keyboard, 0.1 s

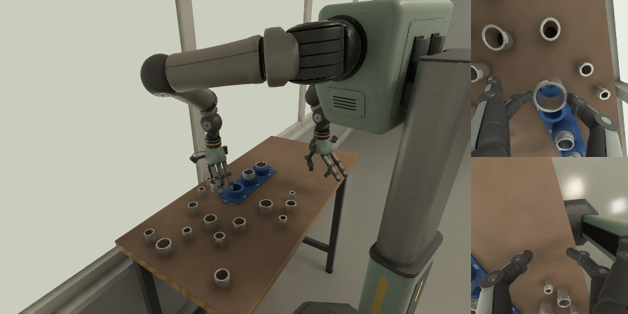R 317 559 978, 2 100 -2, 63 -2 -78, 54, tips 0 -37 145, 23 103 129, 0 35 147, -23 103 129. L -99 541 903, 0 100 -2, -49 2 87, 51, tips 0 36 145, 23 -84 143, 0 -33 147, -23 -78 145. Base. Camera 645, -2 44 90, 100 5 0

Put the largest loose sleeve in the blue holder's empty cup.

R> x1 L> d17 r1 w13 q3 x15
